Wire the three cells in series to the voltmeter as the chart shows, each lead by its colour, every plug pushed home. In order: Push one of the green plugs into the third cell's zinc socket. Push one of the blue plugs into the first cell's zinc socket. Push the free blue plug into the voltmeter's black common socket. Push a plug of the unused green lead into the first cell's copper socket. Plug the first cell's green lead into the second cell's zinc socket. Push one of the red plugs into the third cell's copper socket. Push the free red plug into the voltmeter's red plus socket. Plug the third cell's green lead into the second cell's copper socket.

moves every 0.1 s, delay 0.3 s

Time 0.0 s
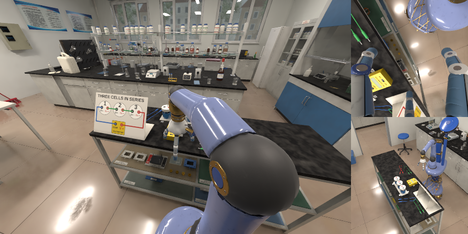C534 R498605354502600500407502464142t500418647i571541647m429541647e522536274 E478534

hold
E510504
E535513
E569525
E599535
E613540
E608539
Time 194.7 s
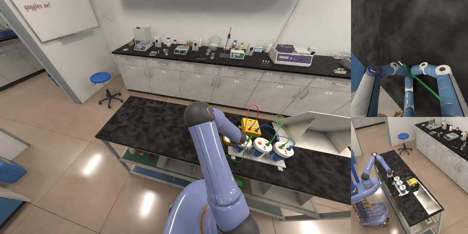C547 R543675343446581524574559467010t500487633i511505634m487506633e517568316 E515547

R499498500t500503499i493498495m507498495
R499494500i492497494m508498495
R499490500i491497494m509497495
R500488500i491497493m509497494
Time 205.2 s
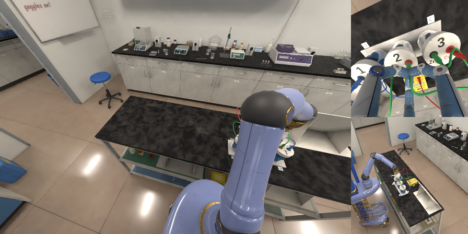C547 R621639341502599511458491590000t500493630i507502630m491504632e550547299 E515547

R500505499
hold
hold
R500503500t500508495i487494490m515492488
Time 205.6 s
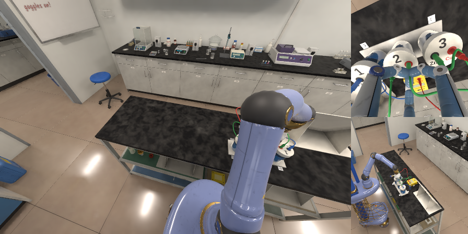C547 R621641341502599511457491590000t500493630i507502630m491504632e550547300 E515547

R500501500t500499499i496499496m506497494
R500500499t500489503i507506502m495504500
R500499499t500486504i511508503m491506501
R500497498t500485504i512509503m489507501
R502495497t500486504i510507503m493504502
R504492493t500487504i504502501m497502501
R504488492t500498500i501500500
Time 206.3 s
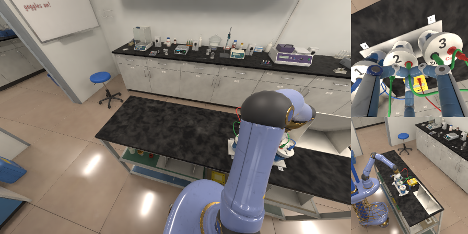C547 R620640341501599510457491590009t500488630i511505630m488507631e550547299 E515547

R503482489500499500500t500503499i499499500e498494492
R504476485499498500500t500505499
R505470481498496500500
R507465479498494500500
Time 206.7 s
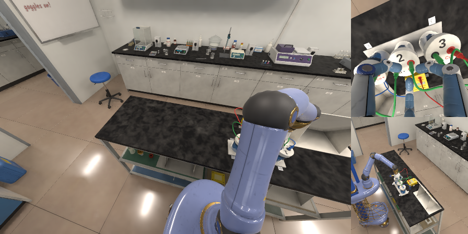C547 R621637339501599511458491590030t500474634i519511633m482511633e550545297 E515547

R507460477497493500500
R507457477496492500500
R506457478496491500500e501493484
R505459481497490500500
